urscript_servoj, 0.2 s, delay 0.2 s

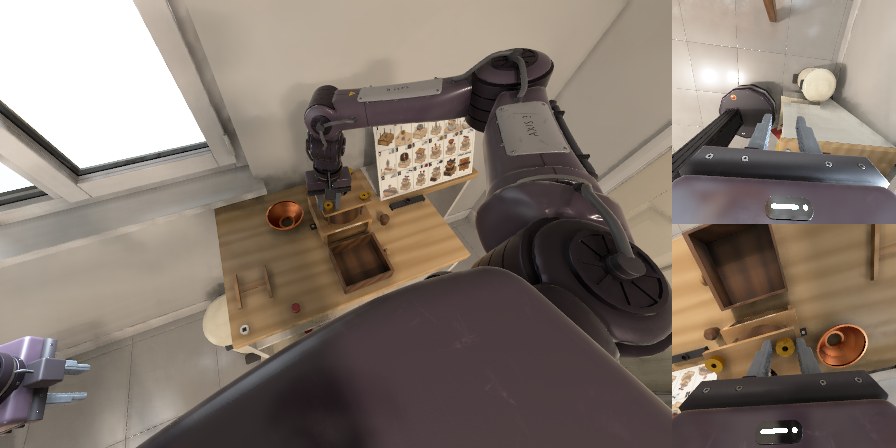R joints 94 50 -108 96 -74 1 159, 491 -257 174, 0 0 -100, 39 92 0, 35. L joints 118 79 -126 124 -80 -1 33, 364 340 213, 1 0 -100, 98 -17 1, 35. Torso joints 874. Base. Head -33 56. Camera 116 -38 722, 47 -30 -83, -54 -84 0
servoj([1.6478, 0.8651, -1.8925, 1.6777, -1.2972, 0.0222, 2.7774]) # right
rq_move(174) # right
servoj([2.0549, 1.3827, -2.1980, 2.1581, -1.3895, -0.0171, 0.5732]) # left
rq_move(175) # left
set_torso([0.874])
set_base([0.000, 0.000, 0.0000])
set_head([-0.5716, 0.9771])

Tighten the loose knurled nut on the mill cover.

servoj([1.7087, 0.8474, -1.9755, 1.6822, -1.2591, 0.0587, 1.9841]) # right
servoj([2.0429, 1.3843, -2.1806, 2.1577, -1.3966, -0.0163, 0.5728]) # left
set_torso([0.872])
set_base([0.000, 0.000, 0.0001])
